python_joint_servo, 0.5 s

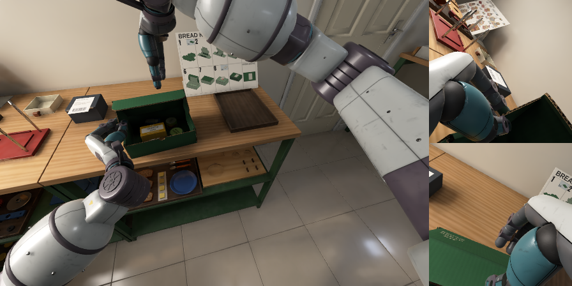R joints 116 27 -64 108 61 -98 72, 727 38 1110, -7 12 -99, 100 3 -7, 47, tips 21 24 153, 30 92 155, 6 91 155. L joints 53 41 -44 132 -37 -85 156, 711 193 973, 96 -27 -8, -28 -96 0, 0, tips 22 -46 154, 30 -67 155, 5 -67 155. Torso joints 378. Base. Camera 231 -18 1327, 67 -16 -73, -23 -97 0
right.servo_j([2.027, 0.480, -1.117, 1.883, 1.073, -1.717, 1.251])
right.gripper.move(0.047)
right.move_thumb(0.021, 0.024, 0.153)
right.move_index(0.030, 0.092, 0.155)
right.move_middle(0.006, 0.091, 0.155)
left.servo_j([0.929, 0.711, -0.775, 2.302, -0.637, -1.490, 2.721])
left.gripper.move(0.000)
left.move_thumb(0.022, -0.046, 0.154)
left.move_index(0.030, -0.067, 0.155)
left.move_middle(0.005, -0.067, 0.155)
torso.move(0.378)
base.move(0.000, 0.000, 0.000)

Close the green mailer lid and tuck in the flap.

right.servo_j([2.045, 0.345, -1.182, 1.721, 1.108, -1.760, 1.120])
right.gripper.move(0.049)
right.move_thumb(0.022, 0.023, 0.153)
right.move_index(0.030, 0.093, 0.155)
right.move_middle(0.006, 0.093, 0.155)
left.servo_j([0.930, 0.713, -0.776, 2.302, -0.631, -1.485, 2.720])
left.move_thumb(0.022, -0.057, 0.151)
left.move_index(0.029, -0.057, 0.151)
left.move_middle(0.006, -0.063, 0.154)
